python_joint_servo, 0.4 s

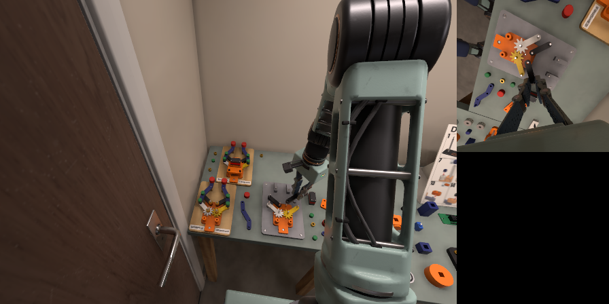R joints -8 36 -15 117 19 30 28, 458 -39 876, 0 0 -100, 76 65 0, 13. Torso joints 400. Base. Camera -1 146 1537, 68 10 -73, 14 -99 0
arm.servo_j([-0.131, 0.635, -0.266, 2.035, 0.325, 0.516, 0.494])
arm.gripper.move(0.013)
torso.move(0.400)
base.move(0.000, 0.000, 0.000)

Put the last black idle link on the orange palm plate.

arm.servo_j([-0.128, 0.648, -0.261, 2.031, 0.330, 0.507, 0.493])
arm.gripper.move(0.007)
